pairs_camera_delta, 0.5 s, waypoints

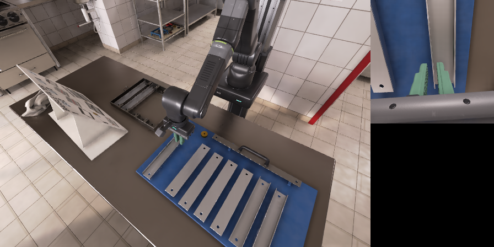R -22 69 698, 2 63 77, -82 -43 38, 14. Base. Camera 1510, -2 -63 -78

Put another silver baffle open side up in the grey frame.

position x=+2 y=+3 z=+10 rotation rx=+0.1 ry=+0.1 rz=-0.1 | base forward=+0 left=+0 turn_left=+0.0
